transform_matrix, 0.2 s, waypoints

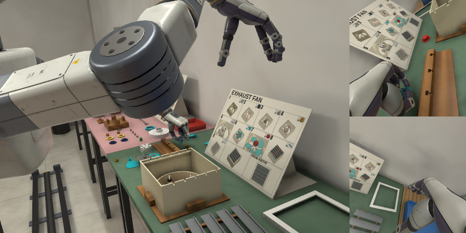R 623 -123 1260, 0 0 -100, 100 0 0, 96, tips 15 -12 123, 21 106 124, 4 106 125, -13 107 122, -28 104 102. L 561 468 845, 10 -11 -99, -74 66 -15, 0, tips 18 -35 106, 20 -55 108, 7 -44 63, -9 -41 57, -22 -42 52. Base. Camera 353 -762 1346, 14 95 -29, 98 -17 -8
right matrix: 0.000 1.000 -0.001 0.623 1.000 0.000 0.001 -0.123 0.001 -0.001 -1.000 1.260; gripper: 0.096; thumb: 0.015 -0.012 0.123; index: 0.021 0.106 0.124; middle: 0.004 0.106 0.125; ring: -0.013 0.107 0.122; little: -0.028 0.104 0.102
left matrix: -0.667 -0.738 0.104 0.561 -0.745 0.658 -0.111 0.468 0.013 -0.151 -0.988 0.845; gripper: 0.000; thumb: 0.018 -0.035 0.106; index: 0.020 -0.055 0.108; middle: 0.007 -0.044 0.063; ring: -0.009 -0.041 0.057; little: -0.022 -0.042 0.052
base: 0.000 0.000 0.000

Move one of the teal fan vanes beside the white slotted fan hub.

right matrix: 0.000 1.000 0.000 0.622 1.000 0.000 0.001 -0.123 0.001 0.000 -1.000 1.260
left matrix: -0.728 -0.679 0.096 0.507 -0.684 0.709 -0.173 0.477 0.050 -0.191 -0.980 0.857; thumb: 0.018 -0.038 0.104; index: 0.020 -0.051 0.106; ring: -0.010 -0.042 0.056; little: -0.021 -0.041 0.052
